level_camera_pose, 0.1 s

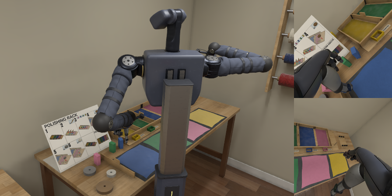R 404 512 1747, 0 100 0, -14 0 99, 96, tips 15 -12 123, 21 106 124, 4 106 125, -13 107 122, -28 104 102. L -123 869 1444, 1 100 1, 60 0 -80, 47, tips 15 -4 124, 15 -89 126, 6 -43 74, -10 -40 66, -21 -39 60. Base. Camera 1009, 1 38 93, 100 -4 0
R601628687500600500486500599096t500500500i500500500m500500500r500500500l500500500 L469717611501600501560500420047t500500500i500500500m500500500r500500500l500500500 B500500500

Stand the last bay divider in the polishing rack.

L468719600500600500570500429046
